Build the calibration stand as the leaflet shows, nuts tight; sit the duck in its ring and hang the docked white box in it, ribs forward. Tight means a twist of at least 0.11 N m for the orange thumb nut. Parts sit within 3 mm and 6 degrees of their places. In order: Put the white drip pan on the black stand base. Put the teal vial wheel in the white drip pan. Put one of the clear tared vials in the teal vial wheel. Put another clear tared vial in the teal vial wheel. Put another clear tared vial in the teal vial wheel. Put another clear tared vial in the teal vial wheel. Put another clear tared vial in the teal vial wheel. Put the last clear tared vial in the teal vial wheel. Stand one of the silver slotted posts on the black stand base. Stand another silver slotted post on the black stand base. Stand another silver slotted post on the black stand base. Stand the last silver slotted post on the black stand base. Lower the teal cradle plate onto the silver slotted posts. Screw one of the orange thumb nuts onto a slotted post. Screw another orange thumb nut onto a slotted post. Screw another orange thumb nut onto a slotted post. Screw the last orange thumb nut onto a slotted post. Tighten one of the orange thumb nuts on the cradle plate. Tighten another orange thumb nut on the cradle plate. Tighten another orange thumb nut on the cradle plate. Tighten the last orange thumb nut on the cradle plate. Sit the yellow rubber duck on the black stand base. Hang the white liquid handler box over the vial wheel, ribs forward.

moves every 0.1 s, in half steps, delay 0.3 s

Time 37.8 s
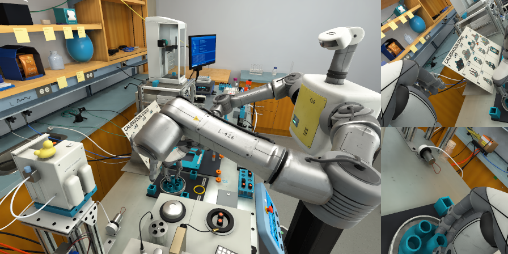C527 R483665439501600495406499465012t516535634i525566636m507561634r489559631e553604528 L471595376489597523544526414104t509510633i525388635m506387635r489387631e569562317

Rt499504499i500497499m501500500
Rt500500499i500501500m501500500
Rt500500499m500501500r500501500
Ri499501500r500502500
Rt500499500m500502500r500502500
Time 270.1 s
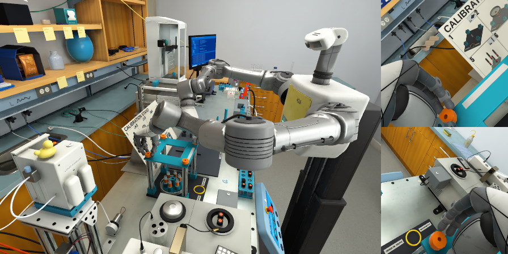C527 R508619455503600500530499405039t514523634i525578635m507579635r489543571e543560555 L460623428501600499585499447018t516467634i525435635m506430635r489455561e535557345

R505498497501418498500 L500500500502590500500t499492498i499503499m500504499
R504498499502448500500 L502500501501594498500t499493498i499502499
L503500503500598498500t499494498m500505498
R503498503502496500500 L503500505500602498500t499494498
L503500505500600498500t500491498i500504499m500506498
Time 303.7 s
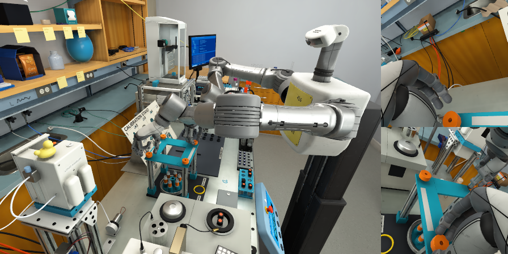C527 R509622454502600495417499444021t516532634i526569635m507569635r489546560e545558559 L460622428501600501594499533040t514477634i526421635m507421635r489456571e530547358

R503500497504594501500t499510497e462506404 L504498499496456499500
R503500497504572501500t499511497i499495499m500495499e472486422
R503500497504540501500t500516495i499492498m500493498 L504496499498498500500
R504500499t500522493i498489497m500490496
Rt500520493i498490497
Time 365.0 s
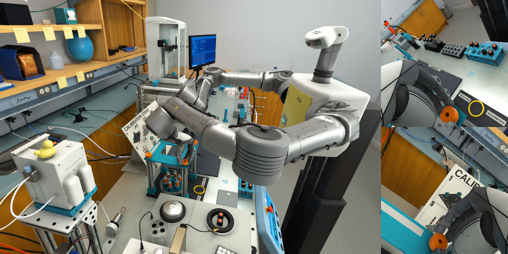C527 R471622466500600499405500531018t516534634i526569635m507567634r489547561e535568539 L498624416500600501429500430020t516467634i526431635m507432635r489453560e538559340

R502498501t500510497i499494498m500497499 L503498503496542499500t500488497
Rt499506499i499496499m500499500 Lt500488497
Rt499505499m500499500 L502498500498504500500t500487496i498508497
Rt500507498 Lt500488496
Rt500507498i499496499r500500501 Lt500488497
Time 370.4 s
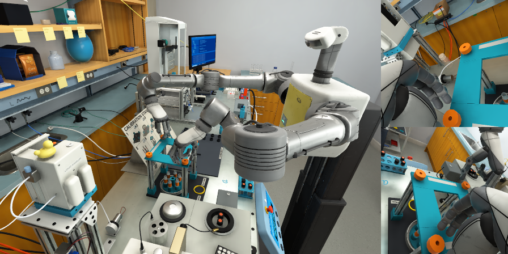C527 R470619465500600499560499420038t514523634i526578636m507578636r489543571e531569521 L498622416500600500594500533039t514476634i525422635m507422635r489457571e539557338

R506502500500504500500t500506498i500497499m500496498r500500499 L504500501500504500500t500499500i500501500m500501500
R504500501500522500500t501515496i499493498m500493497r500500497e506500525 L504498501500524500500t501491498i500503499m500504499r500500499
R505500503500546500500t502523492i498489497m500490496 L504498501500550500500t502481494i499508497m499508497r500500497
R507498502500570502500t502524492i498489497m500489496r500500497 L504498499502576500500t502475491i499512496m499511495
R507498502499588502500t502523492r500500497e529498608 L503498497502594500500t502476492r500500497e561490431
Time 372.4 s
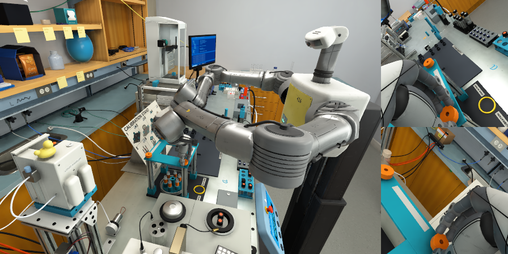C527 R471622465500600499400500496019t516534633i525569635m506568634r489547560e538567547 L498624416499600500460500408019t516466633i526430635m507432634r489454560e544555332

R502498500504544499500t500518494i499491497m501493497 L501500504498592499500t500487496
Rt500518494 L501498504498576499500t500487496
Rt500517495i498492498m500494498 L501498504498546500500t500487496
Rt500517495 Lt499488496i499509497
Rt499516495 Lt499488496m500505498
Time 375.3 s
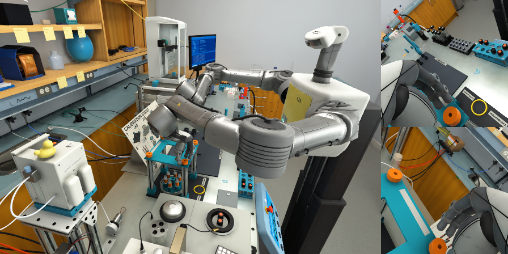C527 R471619464500600502405501467039t514523634i526578635m507578635r489545568e540564550 L498622416500600498454498411039t514476634i526421636m506421635r489457569e542553335

R499498504498430500500r500500501 L504498501503424503500
R500498502498430499500e483532467 L507498502502428501500e520502481
R502498501500430498500 L509500504502430501500e512552472
R502498500500428498500 L507500502502426501500e502576477
R502498500500412498500 L504500501500408502500
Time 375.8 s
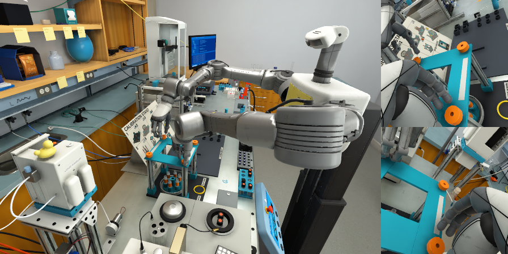C527 R470619465499600501456500410039t514523634i526578635m507578635r489544571e541561553 L497622416501600498535498406040t514477634i526421636m506421635r489457571e553540326

R502500500500400498500 L503500503500392502500
R502498501500404498500 L501498506501384504500
R502498501501420498500 L501498506499386504500
R504498501502454500500 L503498505499398502500
R506498500502482500500 L505496505497418503500e442508572
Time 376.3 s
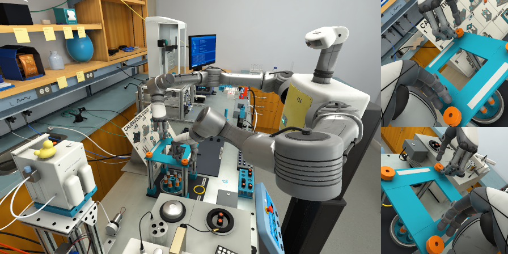C527 R470619465499600499527499404039t514523634i526578635m507578635r489544572e534569536 L498623416502600500590498456040t514477634i526421636m506421635r489457571e553553323

L507496504496452501500
L505496505
R507498502
hold
hold
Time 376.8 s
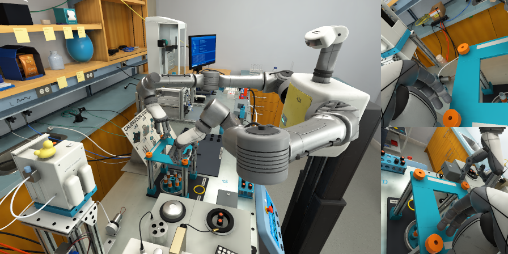C527 R470619465500600499561499421039t514523634i526578635m507578635r489544572e531568520 L498622416500600501595500532040t514477634i526421636m506421635r489457571e540557337

hold
hold
R507496504
R509496504
hold
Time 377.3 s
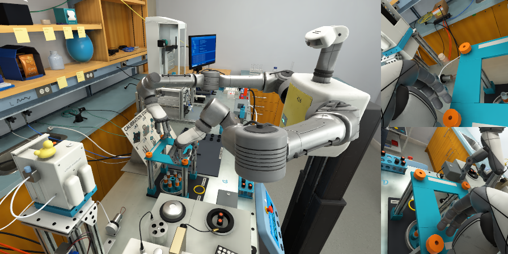C527 R470619465500600499561499420039t514523634i526578635m507578635r489544572e531568520 L498623416500600500594500533040t514477634i526421636m506421635r489457571e539557338

hold
hold
R504506501t500503500i500496500m500497500 L503502503t500498501i499504500m500503501
R503512503t501506500i500495500m500493500 L503506503t501494501i499506500m500506501
R503512503t501509500i500495500m500495500 L503506503t501491500i500506500m500509500
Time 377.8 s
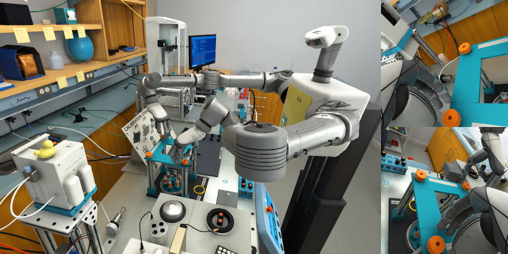C527 R471619465500600499561499420039t514523634i526578635m507578635r489544572e531568521 L498622416500600500594500533040t514477634i526421636m506421635r489457571e539557338

R505506503t500503500i500495500m500495500 Lt501495500i500506500m500506500
R506502500t500502500i500495500m500496500 L505500503t500499500i500501500m500501500
R505502503500504500500t500502500 L505500503500502500500t500494498i500503499m500502499r500500499
R503502503500524500500i499500500m500498500 L504500501500524500500t502482495i499508498m500509497r500500497
R503500503500548500500i499497499m500498499r500500499e512502563 L502500500500550500500t503474491i498513496m500513495
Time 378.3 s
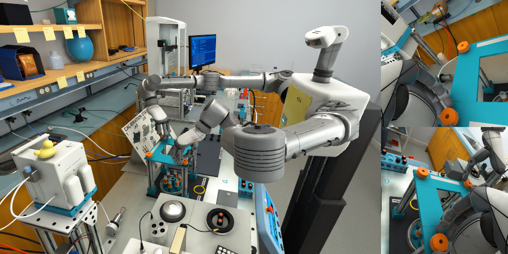C527 R471622465500600499561499420025t515530634i526571636m507571635r489544572e531570521 L498624417500600500594500533025t515470634i526429636m506430636r489457571e539558338

R507498502500572502500t501511497i499492498m500494498r500500497 L502498500500576500500t502474490i498513496m500513494r500500497e548492438
R507498504499588502500t502520493i498488496m499490495 L504498499500592500500t502475491i499511497m500512495r500500497
R507498504498596500500t502521493m499490496r500500497 L503498497502602500500t502477492i499510497r500500497
R505496503498596500500t502520494i498488497r500500497 L501500498502602500500t502479493i498509497m499511496r500499497e550472452
R504496501499596502500t501519494r500500497 L501500496502602501500t501481494i498507498m499509497r500499497
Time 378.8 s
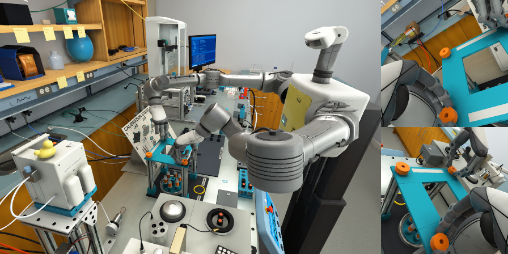C527 R470622465500600501526501404020t516532634i526569635m507568635r489544569e533570533 L499624417501600499600499494019t516466633i525432635m507431635r489457567e544557331

R506496500497592503500t501518494m500492497r500500497 L501500496502598500500t501485496i499505499m499507498r500499497
R506496500497584503500t501515495i499490497m500493498r500501497e515494527 L499500496504590499500t501487497m500506498r500499497e498440517
R506498499497576503500t500512496i499492497m500494498r500501497 L495500497502580500500t500489497
R504498499499574502500t500510497i499493498m500495498r500501497 L495500497500576500500t500490497i499505499m500506498r500499499e476506520
R503498497498578500500t500509498m500496499 L498500499500582500500t500491497i499504498m500505498r500499499
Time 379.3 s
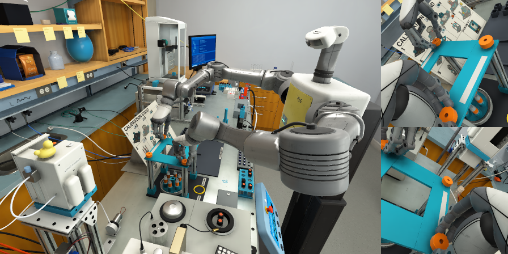C527 R471622466500600501447501416018t516533634i526569636m507567635r489544565e541563553 L499624416501600498558498419020t516467634i525432635m506431635r489455562e555549321

R503498497500588500500t500509498r500501498 L500500498501594498500t500492498i499503499
R501496496500594502500t500510497 L500500498501600498500t500491498i499505499m500506498
R501496496502596501500t500509498i499494499r499501499e468512432 L500500500501604498500t500486496i499508498m500509497
R501496496502598501500t500508498i499495499m500497499 L500500502500604498500t501483494i499509497m500510496
R501498498502596501500t500507499m500498499e467506411 L501500504498604499500t501485495
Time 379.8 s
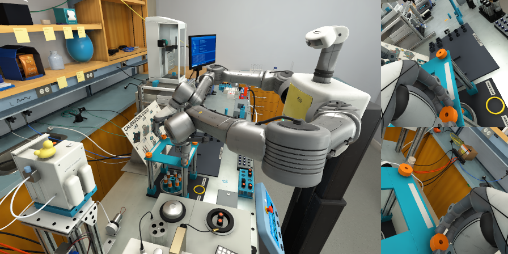C527 R471622466500600500404500471019t516532634i526568636m507567635r489546561e541567553 L498624416499600499487499401021t516467634i525431635m507430635r489454560e549550327

R503498497502586501500t499505499i499496499 L501500504498604499500t500486496i499508498m499509497
R504496499502572500500t499504499i499497499m500499499r501500501 L501500504498602500500t500485495m499509497e445510594
R504498499502544500500t499503499i500498499r501499503 L503500505498592500500t501484495m499510497e459498583
Rt499503499m500500499r500499504 L503498505498576500500t501484495
Rt499505499m500499500r500499503 L503498505496546499500t500485496m500509497
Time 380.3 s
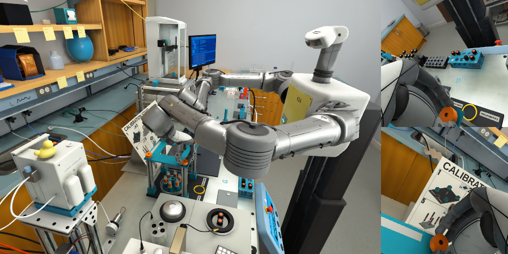C527 R471622465500600500413500549020t515531634i526568636m507567635r488546560e534570535 L498624416500600501413500450019t516466634i526432635m507430635r489454560e535559344

Rt500509498i499496499m500497500 Lt500485496i499507498
R504496499t500509498i499495499m500496499r500500498 L502500500498502500500t500486496i499506498m500508497
Rt500509498i499494499 Lt500488496i499505498m500507497
Rt500508498r500501498 Lt500490497m500506498
Rt500506499i499495499m500497499r500501499 Lt500490497i499504499
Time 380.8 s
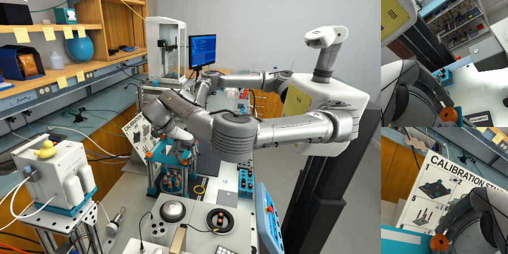C527 R471622466500600500420500560020t516532634i526569636m507568636r489545564e532571529 L498624416500600500400500492019t516466634i526432635m506430635r489454560e529559356

R502498500500502500500t500504499i499497499m500498499 L502498501500502500500t500494499i499503500m500504499
R502498500500508500500t500501500i500499500m500499500r500499500 L502498501500508500500t500499500i500501500m500501500
R502498500500510500500t500500499i500501500m500501500r500499501 L502498501500510500500t500501500i500500499m500499500
R502496500500508500500t500499500i500501500 Li500499500
R502492501500494500500i500501500m500501500 L502494501500492500500i500499500m500499500
R504484501500466500500t500499500i500502500m500501500e505484530 L502486500500466500500t500501500i500499500e507488486
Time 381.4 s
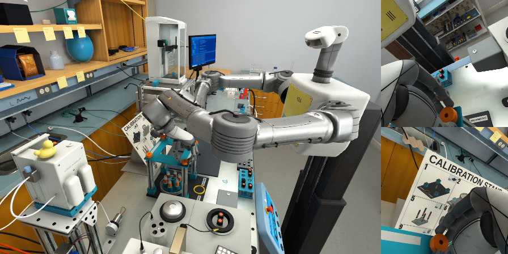C527 R471622465500600501422500563021t515531634i526569636m507568636r489545562e532571529 L498624416500600500400500496022t516468634i526431635m506430635r489454560e529559356

R505482503500436500500t500497500i500504500m500504500e512480557 L502482501500436502500t499504500i500496500m500496500
R505486503500410500500t499493500i500508500m500509500r500499503e522484579 L504486501499408502500t499508500i500492500m500492499r500502504
R505494505498396500500i500507499r500499506e531494589 L504494499500390500500t499507500r500501506
R503498505498388500500r500499506 L502496500502382500500t499505500m500497500r500501506
R503498505498386500500r500499505 L502498500502382501500r500501506
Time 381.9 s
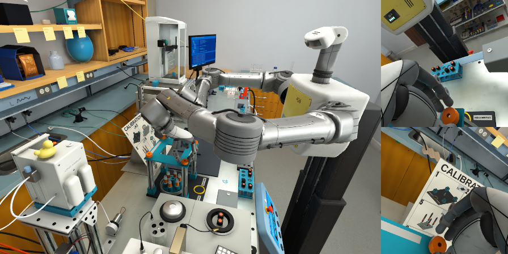C527 R471620465500600501408500538028t515528634i526573636m507572636r489545563e533568534 L498622416499600500406499467029t515471634i526427635m507425636r489454560e531557352

R503504505498388499500 L504502499502382501500m500501500r500501505e565474422
R501496504496394499500r500500502e516476531 L503498497502388501500e539480457
R499496504496408501500e506466509 L504498499502402501500r500500502e549454459
R497494505496420501500 L502496500503416503500e538436480
R499498504498428499500 L504498499503424503500
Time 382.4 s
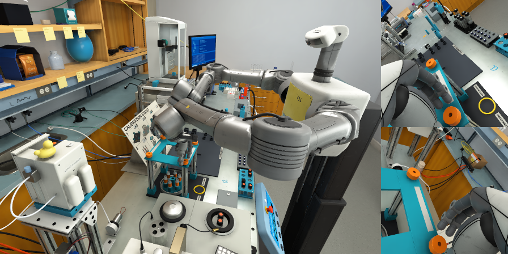C527 R471620465500600502417501444040t514523634i526579635m507579636r489543571e541565553 L498622416501600498480498402040t514477634i526421635m507421635r489456570e545551332

R502496501498430499500 L507498502503428503500e520494483
R502498501498432499500e480540462 L507500504502430501500e514540472
R502498500500430498500 L505500503502428501500e504574474
R502500500500416498500 L504502501500412502500
R502498500500400500500 L502500501501394504500
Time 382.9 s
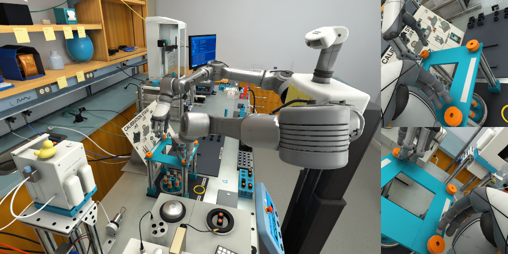C527 R471619466499600500471500404040t514523634i526579635m507579636r489544571e541562552 L498622416501600499549498413040t514477634i526421635m507421635r489456571e554540325

R502498500500400498500 L501498504501384504500
R502498501501414498500 L501498504499384502500
R506498500501446498500 L503498503499394502500e431518577
L503498505497410503500
R507498504502496500500 L505498505496444501500
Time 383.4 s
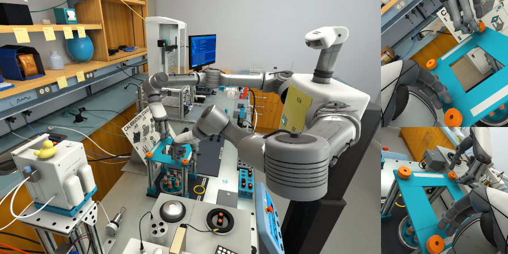C527 R470619465499600499546499411040t514523634i526579635m507579636r489544571e533569532 L498623416501600501598499481040t514477634i526421635m507421635r489456571e551555324

L505496505496478501500
L504496501
hold
hold
hold
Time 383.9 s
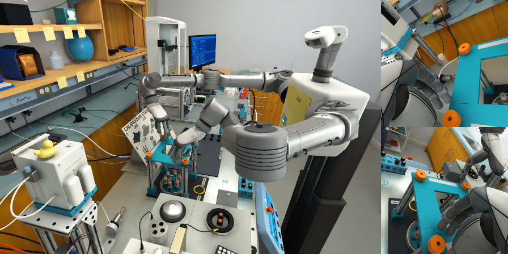C527 R471619465500600499560499420040t514523634i526579635m507579636r489544571e531568521 L498622417500600501594500533040t514477634i526421635m507421635r489456571e540557337

R505506503t501503500i500498500m500496499 L503502503t500497500i500503500m500502500
R505512503t501507500i500494500m500494499 L505506503t501494500i499506500m500506500
R505512503t501505500i500491500m500494500 L505506503t501491500i500509500m500509500
R504506501t501504500i500496500m500495500 L504504501t501496500i500504500m500504500
R504504501t501504500i500496500m500495500 Lt500497500i500504500m500504500
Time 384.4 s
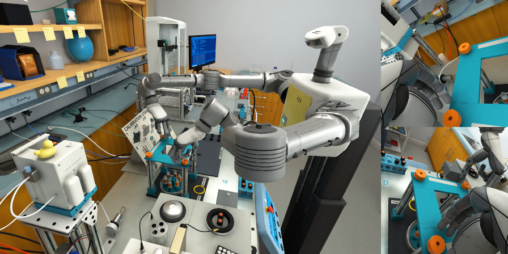C527 R471620465500600500560499420036t514525634i526578635m507576635r489544571e531568521 L498623417500600500594500533037t514475634i526423635m507422635r489456571e539557338

R504502501500504500500i500497500 L504500501500504500500i499501500m500501500
R505500503500522500500t500501500i499499500m500499500 L502500501500524500500t501489497i499505498m500505498r500500498
R505498503500546500500t501510497i499496499m499496498r500500498e512502563 L502500500500548500500t502479493i499510497m500509496r500500497e529494460
R505498503499572502500t502519494i499492497m499491496r500500497 L502498500500574500500t502475491i498513496m500510496r500500497
R505498505499588502500t502523492i499489497m499488495r500500497 L504498499500592500500t502476491r500500497
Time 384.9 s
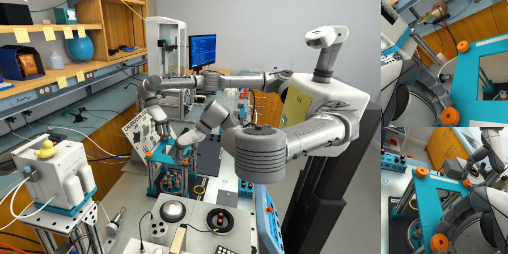C527 R471622465501600500558499419023t515531634i526570635m507570635r489544571e531570521 L499624417500600500595500530024t515469634i525430635m507430635r489456571e539558338

R505498505498596500500t501521493i498490497m500490496r500500497e533484599 L501498498502602500500t502475491i498515495m499510496r500500497e561482437
R505498503498598500500t501522492i498488496m500489496r500500497 L501498498502604500500t502476491r500500497
R504498501499596502500t501521493r500500497 L501498496502602500500t502476492i498515496r500499497
R504498501499592502500t501519494i498489497m500490497r500501497 L499500496502600500500t501479493i498513496m500507497r500499497e514446499
R504498501496584501500t501518494m500491497r500501497e515492527 L497500497504590499500t501481494i498512497m501506498r500499497e500460508
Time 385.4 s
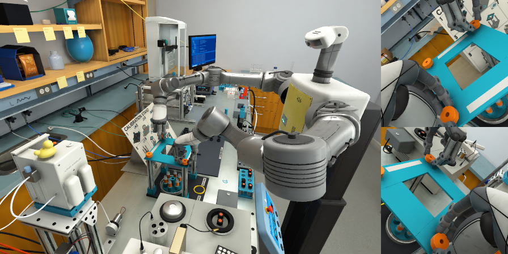C527 R470622465500600501493501400018t516534633i526569635m506568634r489544567e537568544 L499624416501600499591499459018t516466633i526431635m506433634r489456566e550556325

R504498501497576503500t500516495i498491498m500492497r500501497 L495498497502578500500t500484495i498510497m501505498r500499497e486454526
R504498501499574502500t500513496i498493498m500494497r500501497 L496500499502576500500t500485496i498509498m500504499e475498525
R504498499500580502500t500511497i498494498m500495498 L498500499500584500500t500487496i498508498m500504499r500499499
R503500497500588500500t499509498i498495499m500496499r500501499 L500500500500594498500t500488496i498509497m500503499
R501500496500594500500t499508498m500495498r500501499 L499500502500600498500t499490497i498508498
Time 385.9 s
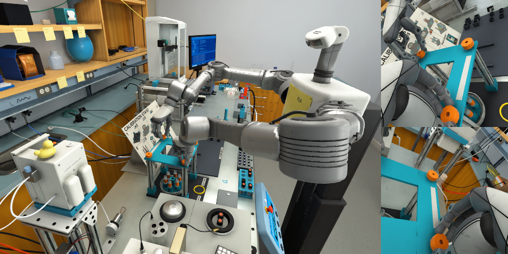C527 R471622466500600500426500432018t516533634i526569635m506568635r489545562e542563555 L498624416500600499534499406019t516467633i526430635m507433634r489455561e554545323

R501498496500596502500t499509497i499494498 L499500504501602498500t499490497i498510497
R501498498502596501500t499508497i499495498m500496498 L499500504500604498500t500486496i498512497m500505498
R501498498502594500500t499508498e468504413 L499500504500606498500t500485495i498513496m500506498e438530588
R503498497502586500500t499512497i499494499m500495499 L501498504498604499500t500485495
R504496499504572499500t500519494i499491497m500493497r500500501 L501498504498602500500t500485495e447504594
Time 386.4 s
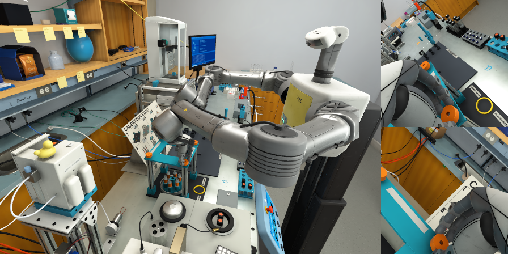C527 R471622466500600499400500505020t516532634i526569635m506568635r489546560e538568547 L498624416500600500453500412019t516466633i526429635m507433634r489454561e544555332

R504496499504544499500t500520494m500492497 L501498504498592500500t500486495
Rt500517495 L501498504498576500500t499486495
Rt499516495i498492498m500493497 L501498504496546501500t499486496m500507497
Rt499515496r500500499 L500498502496520501500t499485495i498514496
Rt499514496i498493498m500494498 Lt499484495i498515496m500508497
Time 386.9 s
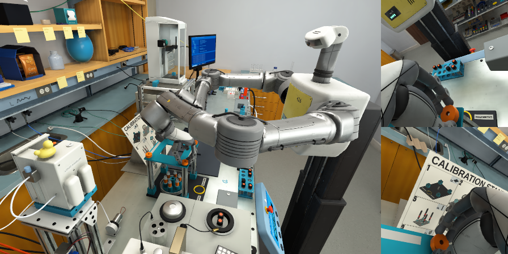C527 R471622465500600500420500560018t516533634i526568635m506567635r489546561e533569530 L498624417500600501402501478019t516465633i526429635m506433634r489454561e531559352

Rt499513496 Lt499484495
Rt498512496i499494498m501495498 Lt499484495i498514496
Rt498511497 Lt499485495m500507497
R500498500t498510497m500496498 Lt499486496i497513496
Rt498511497m500495498 Lt499487496
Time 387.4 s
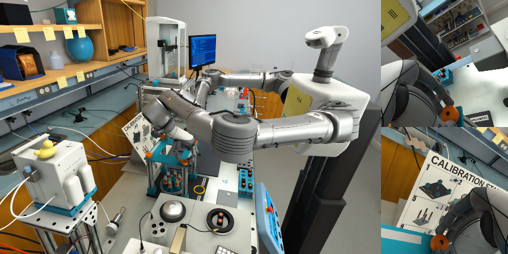C527 R471622465500600501420500560019t516533634i526569635m506567635r489546560e532569529 L498624417500600500400500492019t516465633i526429636m506433634r489454561e529560356

Rt498511496 Lt499488496m500506497
Rt498512496 Lt498488496i498512496m501506498
Rt498513496i498493498m500494498 Lt498488496
Rt499516496i498492498m500493498 Lt498487496i498513496
R500498500500504500500t499508498i499496499m500496499 L500498500500504502500t499493499i499507499m500503499
R500498498500510500500t500499500i501500500m500500499 L500500500500508502500t500501500i499500500m499500500e493498514
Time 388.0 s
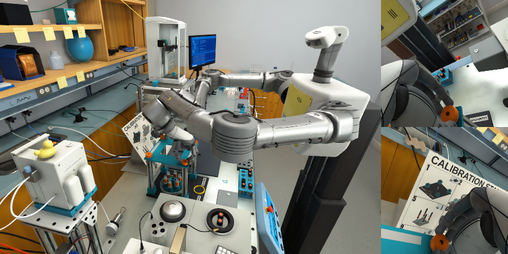C527 R471622465500600501420500560019t516533633i526568635m507568635r489546560e532569529 L498624417500600500400500492019t516466633i526429636m506433634r489454561e529560356

R500496498500510502500m500501500 L500498500500510500500
Ri500501500 Li500500499m500499500
R502492501500488500500t500500499i499502500m500501500 L500494500500488500500t500501500
R504486501500460500500t500499500m500501500 L502486500500458502500i500500499m501499500
R504484501500430500500t499496500i500505500m500505500r500500501 L504484499500426502500t499505500i499497500m500495500e523488451
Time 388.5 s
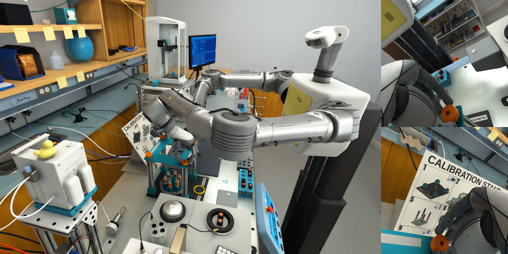C527 R470622465500600501423499564022t515531634i527569635m507569635r489546560e532569527 L498624417500600500400500497022t516467633i526427636m505432635r489454561e529559357

R505490503500406500500t499493500i500507500m500509500r500498505 L503488497500400500500t499508501i499494500m501491500r500502505e534486432
R505494503498394499500t499494500i500507500r500497507 L503494497500386500500t499508500i499495500r500503507e546486418
R505496505498388499500m500504500r500498507 L504498499502380500500t499505500i500498500m501496500r500502507
R503496505498386499500r500499506e532490570 L502498500502378501500i500501500r500500505e562470417
R501496506496386501500r500500504 L501498498502378501500r500500504
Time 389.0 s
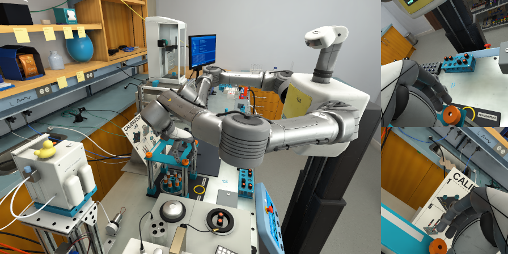C527 R470620465500600502401499516035t514525634i526576635m507577635r489545563e535567539 L498622416500600499417499444035t515473634i525421635m506423635r489455564e533556348

R501496504496396501500 L503496497502388501500
R501496504496414501500 L506496499504408501500t500501500e545454464
R501496504496428499500 L504498501503422503500e532444486
R499496502498432499500 L502498501503426503500
R500496502498434499500 L507498504502430501500e518504481
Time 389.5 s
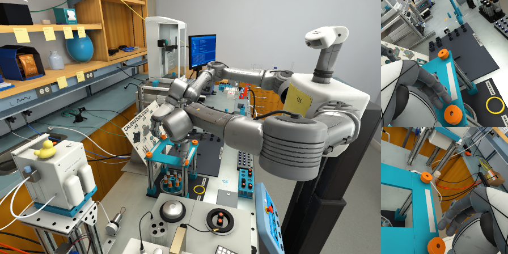C527 R471620465499600501430501429040t514523634i526579635m507579635r489543571e542563554 L498623416501600498504498400040t514476634i525421635m507421635r489457571e549547328

R502496501500434498500e480538460 L509498504502430501500e511556470
R502498500500432498500 L507500502502428501500e503586472
R502500500500420498500 L504498501503424503500e494590485
R502498500500402500500 L502498501500422502500
R502498500500400498500 L503498503500444502500
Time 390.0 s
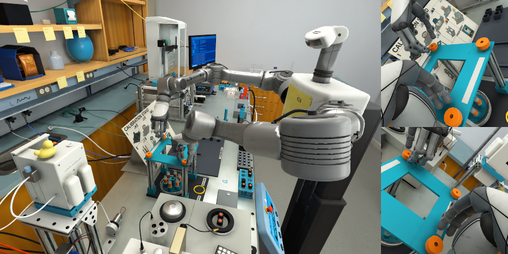C527 R470619465499600500483500402040t514523634i526579635m507579635r489543571e539565550 L498623416501600499563498422040t514477634i525421635m507421635r489457571e555544323

R504498499500412498500 L503498503500474502500
R506498500501444498500
R508496500502476500500
hold
R506498507502500500500
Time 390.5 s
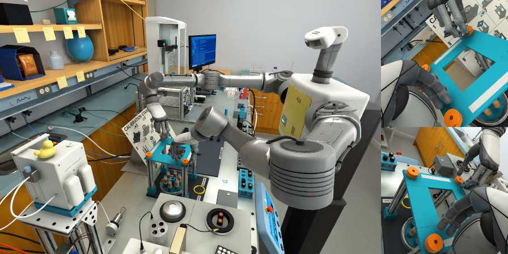C527 R470619465500600498556498417040t514523634i526579635m507579635r489543571e532569526 L498623416501600500590499457040t514477634i525421635m507421635r489457571e553557322

R505500505
hold
hold
hold
R509498502 L504498499
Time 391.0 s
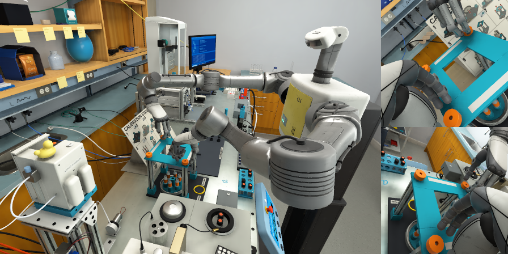C527 R470619465500600499560499420040t514523634i526579635m507579635r489543571e531569520 L498623416500600500590500457040t514477634i525421635m507421635r489457571e553557322

hold
hold
hold
hold
R504506501t500501500i500498500m500497500 L503504503t500498501i500503500m500502501
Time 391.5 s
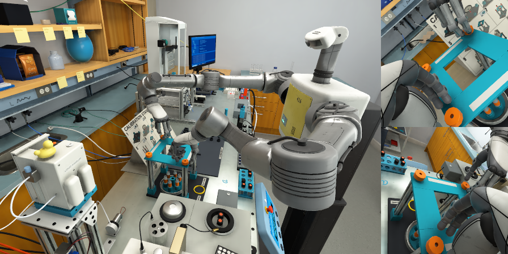C527 R471619465500600499560499420040t514523634i526579635m507579635r489543571e531569521 L498623416500600500590500457040t514477634i525421635m507421635r489457571e553557322

R505512503t501505501i500494500m500494500 L505508505t501495501i500506500m500505501
R505512503t501508501i500491500 L505508505t501492500i500509500m500509500
R505506503t501505500i500496500m500495500 L505502505t502490500i500510500m500510500
R504502501t501504500i500495500m500495500 L505500503t501495500i500505500m500506500
R505502503500504500500t500504499i499498500m500498499e498496490 Lt500501500i500501500m500505500
R505500503500522500500t501517495i498492498m500493497r500500498e504498524 L503500503t501485495i499509497m499506497r500500499
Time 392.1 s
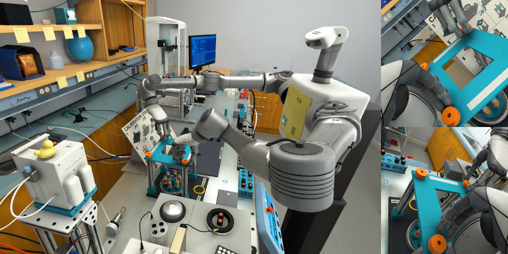C527 R471621465500600499560499420030t515527634i526573635m507574635r489543571e531570521 L498624416500600500590500457030t515472634i525428636m507426636r489457571e553558322

R505498503500546502500t503529490i498486496m499488495r500500497 L503502503500502500500t503469488i498517494m499513493r500500497
R505498505500570502500t503529488i498484494m499488495r500500497 L505500505500520500500t505460481i497522491m499517490
R507498504498588500500t502528489m500491496r500500497e531498608 L505498503500538500500t505460481i496522491m499516492r500500497
R507498502498596500500t502525491i498486495m500492497r500500497 L503498503500552500500t505459480i495524490m499517492r500500497
R507498502499598502500t501522493i498487496m500493498r500500497 L502498501500552500500t504466485i496521492m499513494r500500497
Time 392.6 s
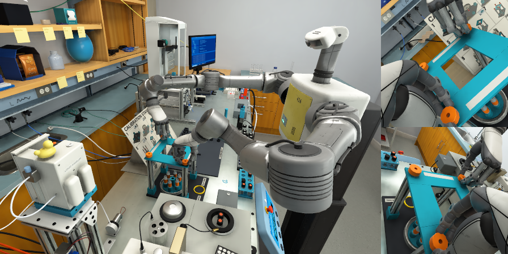C527 R470622465500600500547500412018t516534633i525569635m507566633r489544569e532570528 L499625416501600500590500457018t516467634i526432635m506435634r489457570e553558322

R504498501499596502500t501519494i498489497m500495498r500501497 L502498501500534500500t502474490i499517494m500509496r500500497
R506498500497594503500t500514496i498492498m500497499r500501497 L502498501500514500500t502477492i500516495m500507497r500499497
R506498499497592503500t500511497i499493499m500498500r500501497 Lt502475491i498517495m501508497r500499497
R507498496497592503500t500508498i499495499m500499500r500501498 Lt502473490i497518494m500509496r500499497
R505498495499594502500t499508498m500499500 Lt502473490r500499498
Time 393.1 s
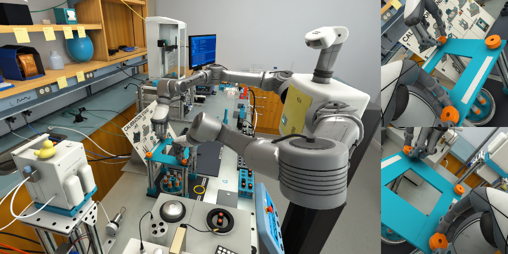C527 R470622465500600502468502405018t516534634i526569635m507566634r489544564e540565551 L499625416501600500569499428017t516466634i525431636m506436634r489457565e556554320

R505498495499596502500t499507498i499496499m500500499r500502499 L504500501t502474490
R503498495499598502500t499506498m500501500 Lt502474490i498517494r500498499
R502500493500598502500t499506498r500500501e469516434 Lt501474490
R502498493502598501500t500509498i500495499m500499500 Lt501473490
R503498495502596501500t500514496i499494498m500496499e468504413 Lt501473490i497517494
